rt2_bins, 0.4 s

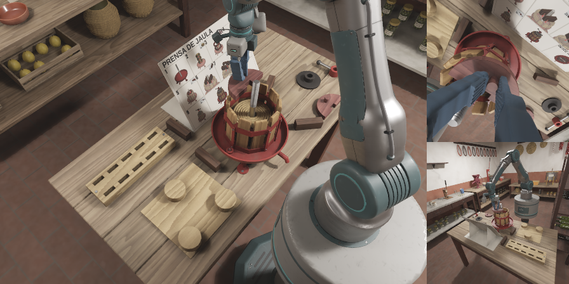R 499 -220 287, -12 3 -99, 26 -96 -6, 17. Base. Camera 98 430 1029, 35 -43 -83, -79 -62 -1

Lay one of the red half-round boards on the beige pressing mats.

0 120 139 124 128 128 128 255 128 128 128
